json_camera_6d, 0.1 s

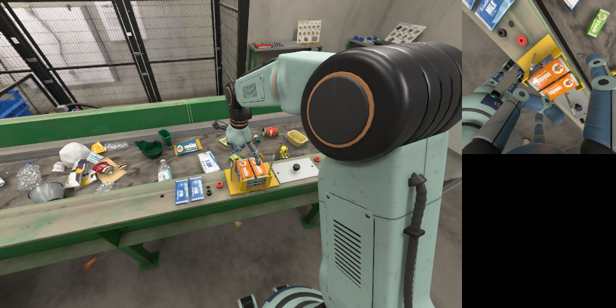R 24 7 652, -1 71 71, 83 -39 40, 117, tips 0 26 96, 75 43 145, -75 44 144. Base. Camera 639, 0 -70 -71
{"arm": {"position": [0.024, 0.007, 0.652], "rotation": [-0.559, -0.591, 0.582, 0.829, -0.388, 0.402], "gripper": 0.117, "thumb": [0.000, 0.026, 0.096], "index": [0.075, 0.043, 0.145], "middle": [-0.075, 0.044, 0.144]}, "base": [0.000, 0.000, 0.000]}

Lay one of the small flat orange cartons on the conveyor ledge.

{"arm": {"position": [0.059, 0.004, 0.658], "rotation": [-0.317, -0.673, 0.668, 0.949, -0.222, 0.226], "gripper": 0.117, "thumb": [0.000, 0.027, 0.098], "index": [0.075, 0.043, 0.145], "middle": [-0.075, 0.044, 0.144]}, "base": [0.000, 0.000, 0.000]}
